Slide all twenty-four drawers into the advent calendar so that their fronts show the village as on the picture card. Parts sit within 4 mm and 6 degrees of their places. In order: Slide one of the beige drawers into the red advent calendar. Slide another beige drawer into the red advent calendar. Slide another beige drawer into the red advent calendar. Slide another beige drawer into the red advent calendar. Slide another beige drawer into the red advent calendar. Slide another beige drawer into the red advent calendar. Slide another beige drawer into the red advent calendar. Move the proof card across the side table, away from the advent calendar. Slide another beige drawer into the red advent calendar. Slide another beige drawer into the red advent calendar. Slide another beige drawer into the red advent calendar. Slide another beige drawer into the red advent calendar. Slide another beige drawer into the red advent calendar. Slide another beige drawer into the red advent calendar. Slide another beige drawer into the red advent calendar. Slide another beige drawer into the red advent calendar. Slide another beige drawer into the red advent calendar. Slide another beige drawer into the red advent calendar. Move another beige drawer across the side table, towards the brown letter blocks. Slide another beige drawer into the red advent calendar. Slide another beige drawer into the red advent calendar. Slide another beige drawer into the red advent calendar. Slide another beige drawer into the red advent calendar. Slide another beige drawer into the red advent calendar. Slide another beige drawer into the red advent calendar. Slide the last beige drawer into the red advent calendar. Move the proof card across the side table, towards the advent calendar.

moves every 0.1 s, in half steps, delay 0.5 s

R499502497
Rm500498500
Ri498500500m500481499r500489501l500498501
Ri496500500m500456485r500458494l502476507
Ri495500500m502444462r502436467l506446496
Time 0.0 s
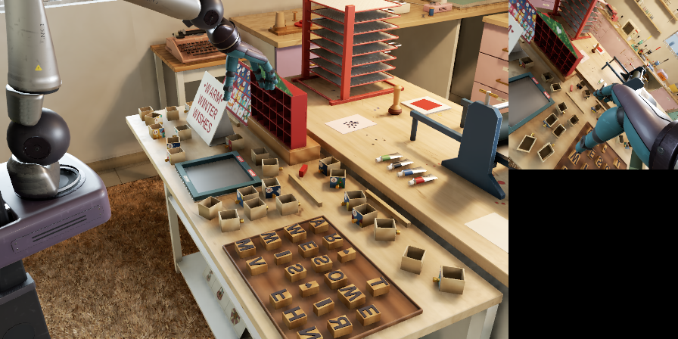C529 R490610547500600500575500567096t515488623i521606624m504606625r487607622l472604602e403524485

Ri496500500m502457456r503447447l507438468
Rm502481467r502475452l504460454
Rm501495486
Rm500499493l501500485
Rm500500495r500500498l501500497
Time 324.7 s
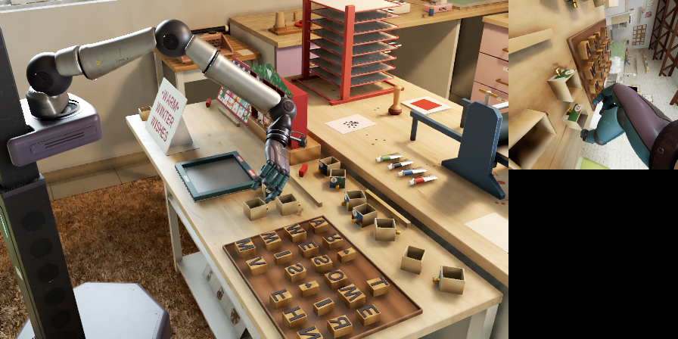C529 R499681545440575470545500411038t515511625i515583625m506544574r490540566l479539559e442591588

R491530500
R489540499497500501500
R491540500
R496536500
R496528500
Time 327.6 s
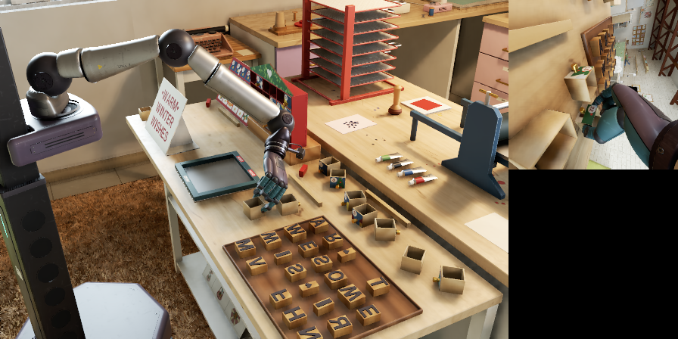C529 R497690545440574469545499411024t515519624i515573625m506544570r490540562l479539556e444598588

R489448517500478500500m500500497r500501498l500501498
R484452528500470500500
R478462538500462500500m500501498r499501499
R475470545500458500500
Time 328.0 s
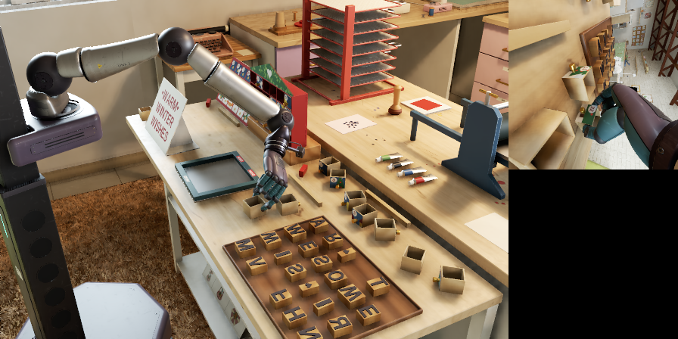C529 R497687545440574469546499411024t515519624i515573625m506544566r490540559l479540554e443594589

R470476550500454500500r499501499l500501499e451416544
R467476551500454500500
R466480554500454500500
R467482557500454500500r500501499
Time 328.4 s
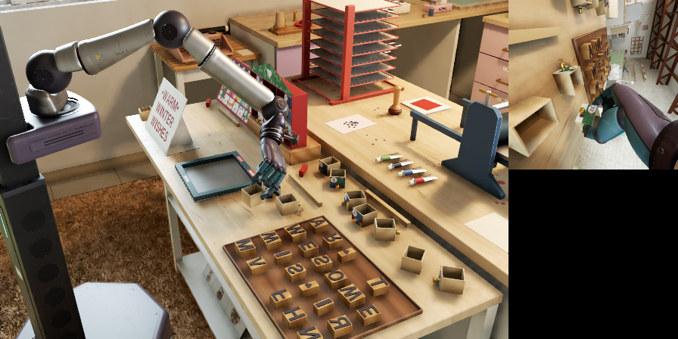C529 R496679548445574461557499418024t515519624i515573625m506544563r490541557l479540552e439581593

R468486558499454502500
R468488558499454502500
R468490558500454500500
R466492559500454500500
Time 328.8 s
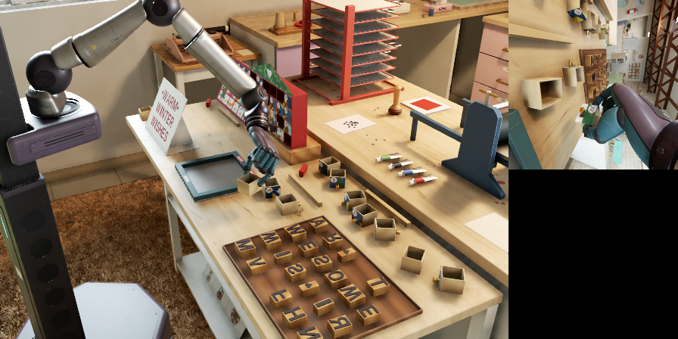C529 R492674555457574448577499436025t515519624i515573625m506545563r490542556l478541551e432569601

R466492559500454500500e443450536
R466492559500454500500
R467492560500452500500
R469494561500454500500
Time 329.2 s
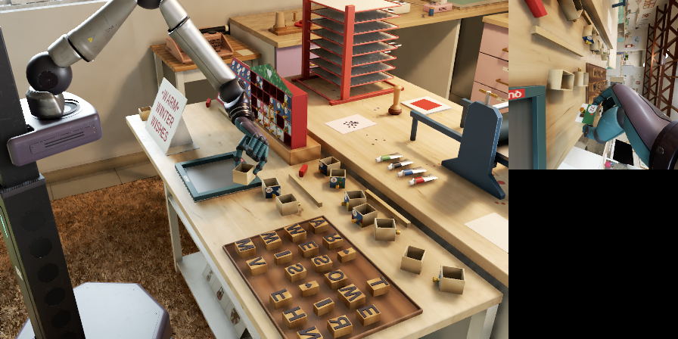C529 R488672565472573438591500459025t515519624i515573625m506545563r490543556l478542551e425561608

R469496561500454500500
R472498560500454500500
R473500558500454500500
R475500557500454500500
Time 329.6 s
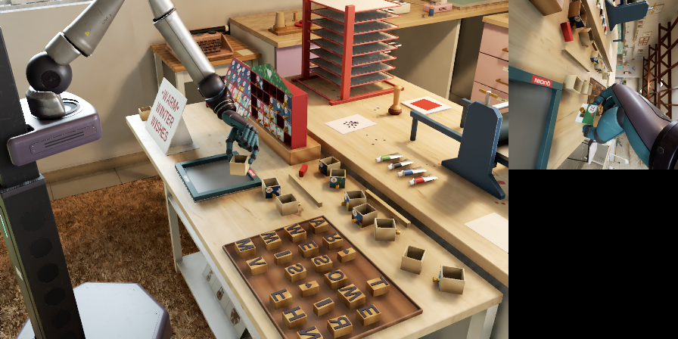C529 R483670575490573433599499485025t515519624i515573625m506545563r490543556l478542551e417555614

R473502558500454500500
R473504558500452500500
R471506557500452500500
R475506557500454500500
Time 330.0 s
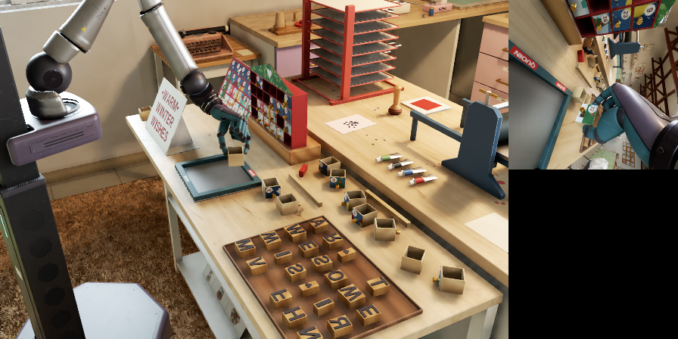C529 R479669586509573432599499513025t515519624i515573625m506545563r490543556l478542551e411551617

R476504560500454500500
R479502559500454500500
R482504562500454500500
R484504562500454500500
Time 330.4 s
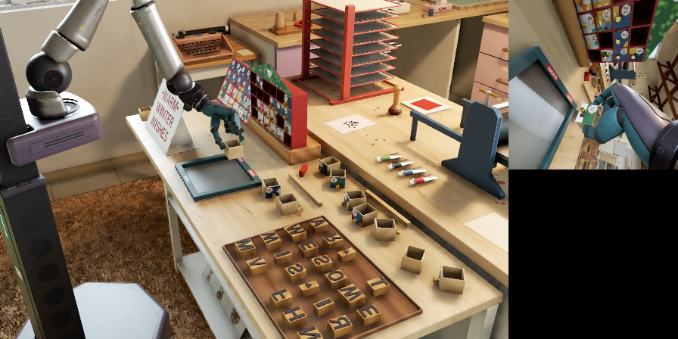C529 R476669596527573437592500539025t515519624i515573625m506545563r490543556l478542551e409548615

R488504563500454500500
R489504562500454500500
R490506560500454500500
R490508560500452500500
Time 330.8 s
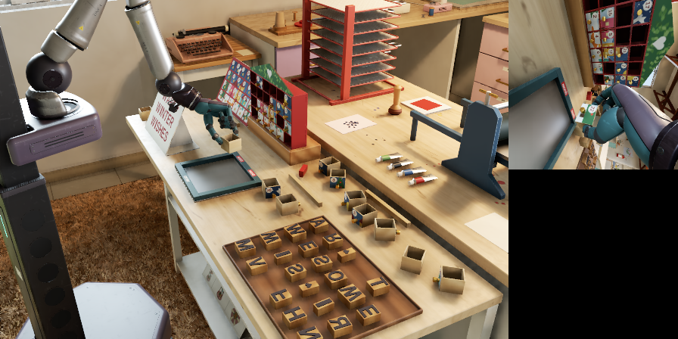C529 R473669607543572446578500562025t515519624i515573625m506545563r490543556l478542551e409547612

R492510561503452499500e507494463
R495510563503454499500
R496512561502454501500
R497512563500454500500
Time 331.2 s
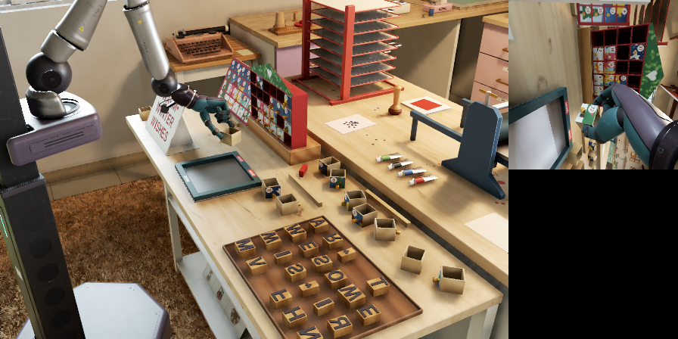C529 R471669618556572459559500581025t515519624i515573625m506545563r490543556l478542551e410547609

R497512563500454500500
R498512566501454498500
R501512564502454501500
R504512563503456499500
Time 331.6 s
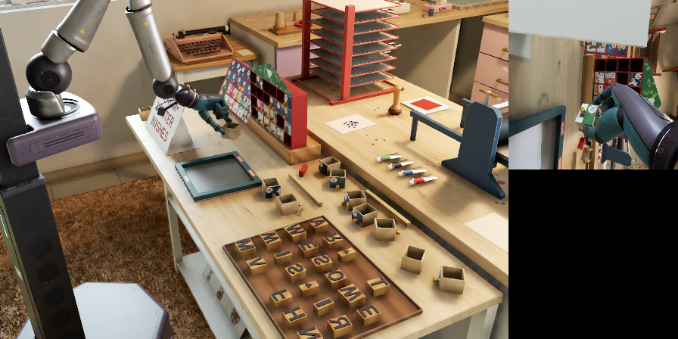C529 R471671630565572476535500594025t515519624i515573625m506545563r490543556l478542551e414548605

R505512561500456500500e522512462
R503512560500458500500
R505510556500460500500
R505508552503464499500
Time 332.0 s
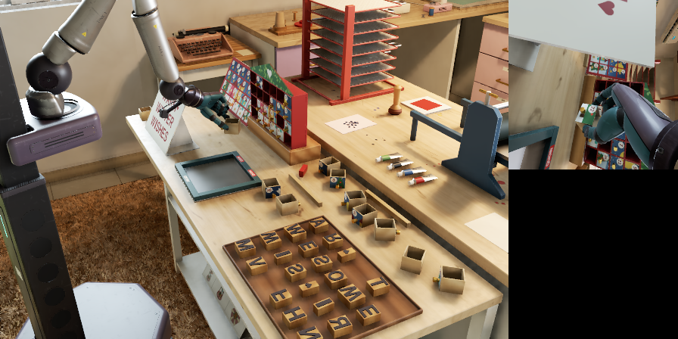C529 R471673641569572494508500600025t515519624i515573625m506545563r490543556l478542551e418551602

R509508549503468499500
R512508547500472500500
R518508545500476500500
R523506539500480500500
